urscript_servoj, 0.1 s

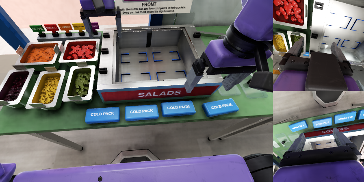R joints 157 63 67 130 91 126 -159, 294 -206 988, 0 0 -100, 0 100 0, 94. L joints 147 -3 27 67 18 -99 56, 555 79 976, 0 0 -100, 0 -100 0, 94. Torso joints 559. Base. Head -4 58. Camera 119 -5 1261, 53 -4 -85, -7 -100 0
servoj([2.7359, 1.1069, 1.1710, 2.2770, 1.5937, 2.2014, -2.7735]) # right
rq_move(0) # right
servoj([2.5598, -0.0451, 0.4692, 1.1634, 0.3096, -1.7250, 0.9805]) # left
rq_move(0) # left
set_torso([0.559])
set_base([0.000, 0.000, 0.0000])
set_head([-0.0711, 1.0119])

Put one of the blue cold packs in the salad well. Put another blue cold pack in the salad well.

servoj([2.7407, 1.0968, 1.1807, 2.2587, 1.5947, 2.2207, -2.7873]) # right
servoj([2.5629, -0.0463, 0.4692, 1.1465, 0.3233, -1.7501, 0.9884]) # left
set_torso([0.536])
set_head([-0.0713, 1.0103])
